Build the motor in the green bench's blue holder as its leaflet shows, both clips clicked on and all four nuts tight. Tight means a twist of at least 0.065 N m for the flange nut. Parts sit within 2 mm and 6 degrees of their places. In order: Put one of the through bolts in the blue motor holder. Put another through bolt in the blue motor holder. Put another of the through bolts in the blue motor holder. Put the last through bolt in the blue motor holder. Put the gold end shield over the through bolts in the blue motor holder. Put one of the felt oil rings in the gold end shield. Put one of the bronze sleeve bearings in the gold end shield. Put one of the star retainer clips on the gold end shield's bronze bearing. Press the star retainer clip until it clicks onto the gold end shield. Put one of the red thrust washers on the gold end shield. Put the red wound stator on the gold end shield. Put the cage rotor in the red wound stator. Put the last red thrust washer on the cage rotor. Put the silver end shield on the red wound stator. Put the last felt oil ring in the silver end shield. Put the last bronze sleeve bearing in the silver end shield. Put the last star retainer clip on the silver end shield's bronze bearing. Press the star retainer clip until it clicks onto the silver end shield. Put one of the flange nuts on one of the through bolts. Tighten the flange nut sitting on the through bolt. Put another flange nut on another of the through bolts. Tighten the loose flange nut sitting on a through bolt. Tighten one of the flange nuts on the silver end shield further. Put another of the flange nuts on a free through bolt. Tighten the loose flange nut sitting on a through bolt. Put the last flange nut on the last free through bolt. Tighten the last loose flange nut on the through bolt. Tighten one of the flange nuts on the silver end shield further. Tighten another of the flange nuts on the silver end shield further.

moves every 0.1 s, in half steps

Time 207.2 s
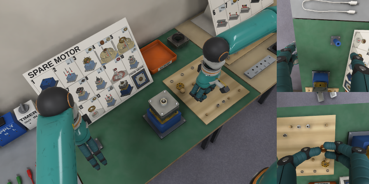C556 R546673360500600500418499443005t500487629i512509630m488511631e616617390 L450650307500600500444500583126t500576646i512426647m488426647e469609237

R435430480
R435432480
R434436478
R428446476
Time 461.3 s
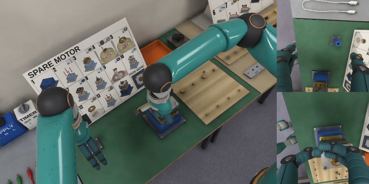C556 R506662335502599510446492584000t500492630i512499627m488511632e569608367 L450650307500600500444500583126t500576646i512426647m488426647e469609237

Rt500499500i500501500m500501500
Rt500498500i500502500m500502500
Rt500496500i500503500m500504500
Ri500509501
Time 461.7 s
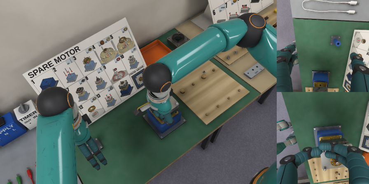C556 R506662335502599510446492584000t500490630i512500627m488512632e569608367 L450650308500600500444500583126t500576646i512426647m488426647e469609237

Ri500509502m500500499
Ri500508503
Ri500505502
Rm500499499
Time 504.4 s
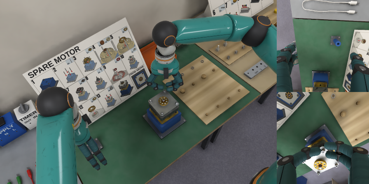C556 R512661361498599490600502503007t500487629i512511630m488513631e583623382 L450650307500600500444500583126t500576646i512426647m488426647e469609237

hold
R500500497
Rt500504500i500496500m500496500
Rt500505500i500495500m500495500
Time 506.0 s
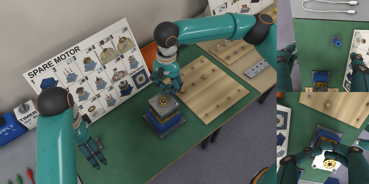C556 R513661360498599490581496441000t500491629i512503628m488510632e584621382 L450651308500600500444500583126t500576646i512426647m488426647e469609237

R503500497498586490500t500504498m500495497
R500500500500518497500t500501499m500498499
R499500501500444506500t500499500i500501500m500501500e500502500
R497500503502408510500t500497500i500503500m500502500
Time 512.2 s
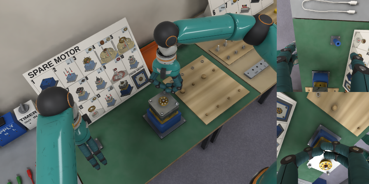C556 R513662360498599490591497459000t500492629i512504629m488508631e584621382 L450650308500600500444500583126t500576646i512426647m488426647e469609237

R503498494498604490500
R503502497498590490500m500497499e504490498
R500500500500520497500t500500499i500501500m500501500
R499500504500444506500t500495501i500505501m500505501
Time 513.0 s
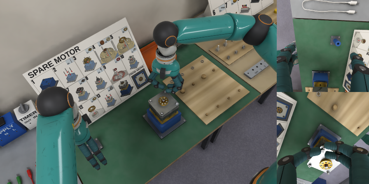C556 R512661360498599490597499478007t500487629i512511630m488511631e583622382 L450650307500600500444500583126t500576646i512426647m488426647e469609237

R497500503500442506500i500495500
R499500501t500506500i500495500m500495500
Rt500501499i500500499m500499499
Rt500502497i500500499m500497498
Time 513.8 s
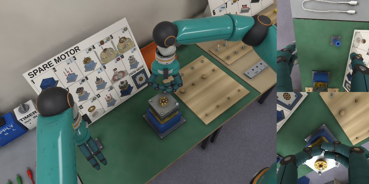C556 R512662360498599490600501491000t500491630i512505629m488509631e583622382 L450650308500600500444500583126t500576646i512426647m488426647e469609237

R504498498498594490500t500505497
R504498498498598490500
R504500496498600490500e506488500
R504500496500586492500t500504498m500495497
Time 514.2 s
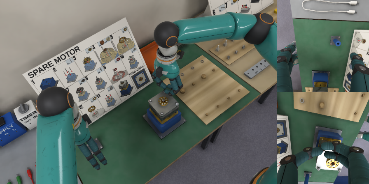C556 R513661360498599490568493427000t500491629i512504629m488510632e584620382 L450650308500600500444500583126t500576646i512426647m488426647e469609237

R500500500500516497500t500501499m500498499
R497500503500444506500t500499500i500501500m500501500
R495500503502410510500t500497500i500503500m500502500e497508500
R495500503502402510500t500496500i500504500m500504500
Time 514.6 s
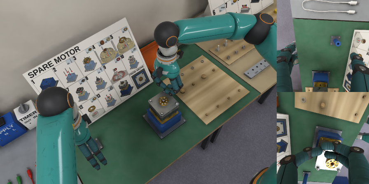C556 R513661360498599490583496444000t500490629i512505629m488510632e584621382 L450650308500600500444500583126t500576646i512426647m488426647e469609237

R496500502502400510500i500505501m500503500
R496502502502408510500t500505500i500497502m500494499e497504500
R496500502500442506500i500497502m500494499
Ri500496501m500494499
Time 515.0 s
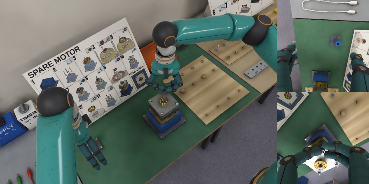C556 R512661360498599490600502502000t500491630i512506631m488510632e583622382 L450651307500600500444500583126t500576646i512426647m488426647e469609237

Rt500501499i500500499m500498498
Rt500502498i500500499m500496497
Rt500504496i500498498m500494496
R500500500500506500500
R503500500500540497500t500505497i500497499
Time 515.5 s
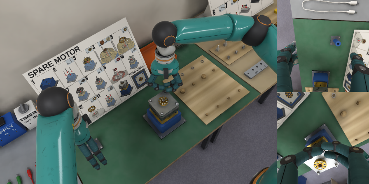C556 R512661360499599489600502501000t500491630i512504629m488510632e583622382 L450650307500600500444500583126t500576646i512426647m488426647e469609237

R506500500500578492500
R507500498498596490500
R505500497498598490500m500493497e507488501
R504500496498598490500
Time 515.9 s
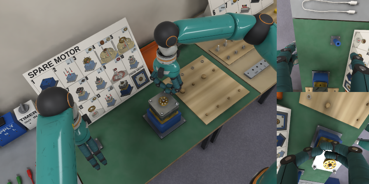C556 R513661360498599490580495441000t500491630i512503629m488510632e584621382 L450650307500600500444500583126t500576646i512426647m488426647e469609237

R501500496500584492500m500495497
R500502500500516497500t500500499m500499499
R496500502500444506500t500498501i500501500m500502500e499502499 Le501500501
R495500503500410508500t500496501i500502500m500504500
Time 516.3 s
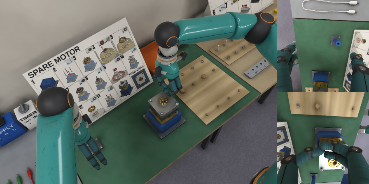C556 R513662360498599490571494430000t500492629i512503629m488509631e585620382 L450651308500600500444500583126t500576646i512426647m488426647e469608237

R495498503502402510500t500495501i500504500m500505500
R493498502502400510500t500495500i500504500e494508497
R496502502502408510500t500497500i500507501m500501500
R497502500500444506500
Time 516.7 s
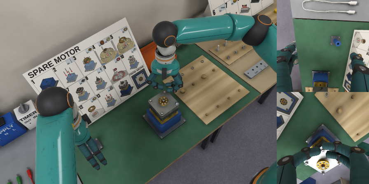C556 R512661360498599490600501494006t500487629i512507629m488513631e583622382 L450650307500600500444500583126t500576646i512426647m488426647e469608237

R500502500500480503500
Ri500502501
R500500500500500500500
hold
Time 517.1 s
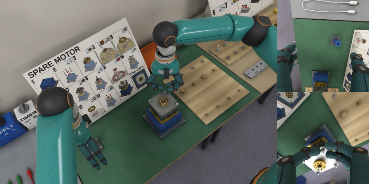C556 R512662360498599490600502503008t500486630i512511630m488513631e583623382 L450650307500600500444500583126t500576646i512426647m488426647e469608237

Ri500501500m500499499
R500500500500504500500
R500500497500508500500t500505500i500496500m500495500
R500500497501508499500i500495500m500495500
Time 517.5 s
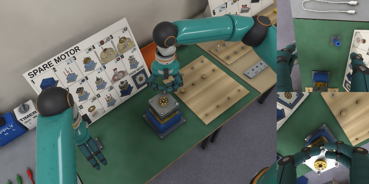C556 R512662360498599490600502499004t500489630i512510631m488510631e583623382 L450650307500600500444500583126t500576646i512426647m488426647e469608237

R500500500t500505500m500495500
R500500500499500499500t500502500i500495500m500495500
R500500500t500501498i500500499m500498498
Rt500503497i500499499m500497497
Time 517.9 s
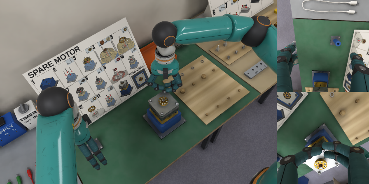C556 R512661360499599489600501499001t500490630i512506630m488509632e583623382 L450650308500600500444500583126t500576646i512426647m488426647e469608237

Rt500505496i500499498m500496496
hold
R500500500500506500500t500505497i500498499m500494497
R503498500500540497500
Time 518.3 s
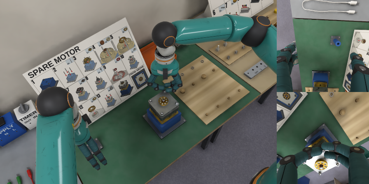C556 R512662360499599489600501493000t500490629i512505629m488510631e583623382 L450650307500600500444500583126t500576646i512426647m488426647e469608237

R506498500498574493500e509488502 Le500502500
R506498500498590490500i500499500
R504498498499594489500
R504498496500594492500e507490501
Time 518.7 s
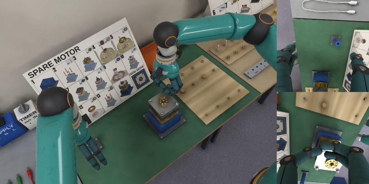C556 R513662360499599490574494433000t500491629i512504628m488510631e584621382 L450650308500600500444500583126t500576646i512426647m488426647e469608237

R503500497498582493500t500504498m500495498
R500500500499516499500t500501499m500498499
R497500503502442504500t500499500i500501500m500501500e494502497
R497500503503408508500t500497500i500503500m500502500
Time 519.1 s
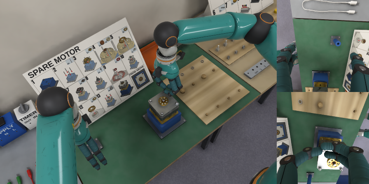C556 R513661360499599490577495437000t500490629i512504628m488510632e584620382 L450650307500600500444500583126t500576646i512426647m488426647e469608237

R496500502502402510500t500496500i500504500m500504500
R496502502501402511500i500506501m500503500e494508500
R495500503502408510500t500505500i500498502m500494499
R497500503500442506500i500497502m500494499
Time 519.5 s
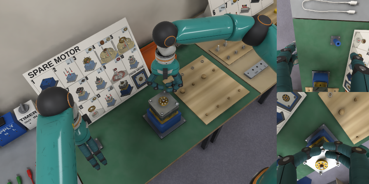C556 R512661360498599490600502500001t500490630i512507630m488510631e583622382 L450650307500600500444500583126t500576646i512426647m488426647e469608237

Rm500494499
Rt500500499i500501500m500499499
Rt500501498i500500499m500497498
Rt500503497i500499498
R499500499500506500500m500497498
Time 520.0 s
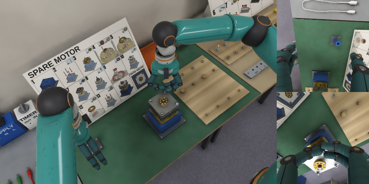C556 R512662360499599489600502502000t500492629i512505629m488509631e583623382 L450650308500600500444500583126t500576646i512426647m488426647e469608237

R501498499501540496500i500498499m500496498
R504498498500576492500
R505500497498594490500t500503498m500495497e509488502
R504500496498598490500t500504498i500499500m500494497 Le499504501
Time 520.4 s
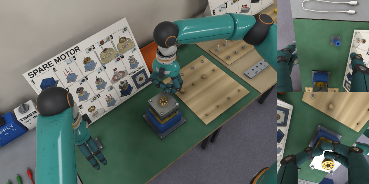C556 R513661360499599490586496449000t500492628i512504629m488509631e584622382 L450650308500600500444500583126t500576646i512426647m488426647e469608237

R503498494498598490500
R501500496500586492500t500502499m500495498e506490500
R499500499501518499500t500501500m500498499
R496500502500444506500t500499500i500501500m500501500
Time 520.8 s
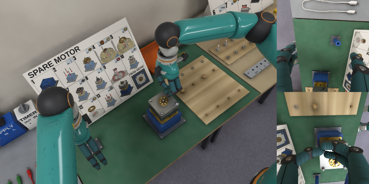C556 R513661360498599490564493424000t500493629i512504629m488509631e585620382 L450650308500600500444500583126t500576646i512426647m488426647e469609237

R495500503500408508500t500497500i500503500m500503500e493510499
R493500502502400510500t500495500i500504500m500504500
R493500502502400510500i500504500
R496502502502408510500t500504501i500498502m500494499e493504499
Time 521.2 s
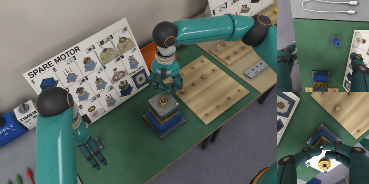C556 R512661360499599490599500486004t500489629i512508629m488512631e583622382 L450650307500600500444500583126t500576646i512426647m488426647e469609237

R497500503500442506500t500505501m500494499
R499500501m500494499
Rt500501498i500501499m500498498
Rt500502497i500500499m500496497
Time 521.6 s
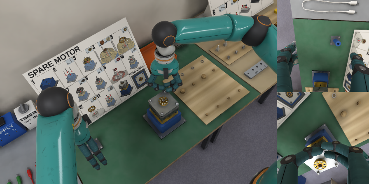C556 R512661360499599489600502503000t500491630i512505630m488510632e583622382 L450650307500600500444500583126t500576646i512426647m488426647e469609237

Rt500505496i500499498m500495496
R500500500500506500500i500498498
R503500500500540497500m500494497
R506500500500578492500i500498499
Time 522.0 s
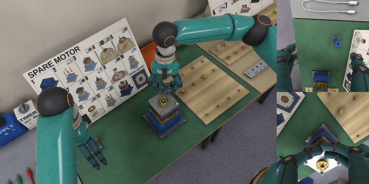C556 R512662360498599490598500483000t500491630i512504628m488510631e583622382 L450650307500600500444500583126t500576646i512426647m488426647e469609237

R507500498498594490500i500499500
R505500497498598490500e506488503
R504498496498598490500
R503498497500584492500t500504498m500495498
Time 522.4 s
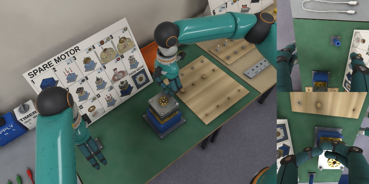C556 R513661360498599490563493422000t500491629i512503628m488510632e584620382 L450650307500600500444500583126t500576646i512426647m488426647e469608237

R500500500500518497500t500501499m500498499
R497500503500444506500t500499500i500501500m500501500e499502499 Le501500499
R496500502500408508500t500497500i500502500m500502500
R496500502502402510500t500496500i500504500m500504500
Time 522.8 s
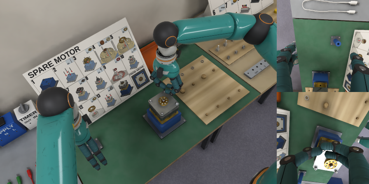C556 R512661360499599490588496452001t500490630i512504628m488511632e584621382 L450651307500600500444500583126t500576646i512426647m488426647e469608237

R495500503501402511500t500496500i500507501m500502499e497508500
R495502503502408510500
R497500500502442507500i500505502
R500500500
